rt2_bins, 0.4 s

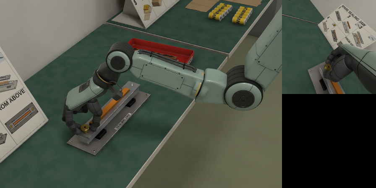R 540 402 919, 0 0 -100, 65 76 0, 27, tips 20 33 148, 31 79 150, 8 80 149, -13 48 79. Camera -263 870 1737, 60 -52 -61, -68 -74 -4

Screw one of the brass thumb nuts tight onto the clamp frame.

0 128 128 128 128 128 128 241 129 136 126 127 125 127 128 123 127 128 129 126
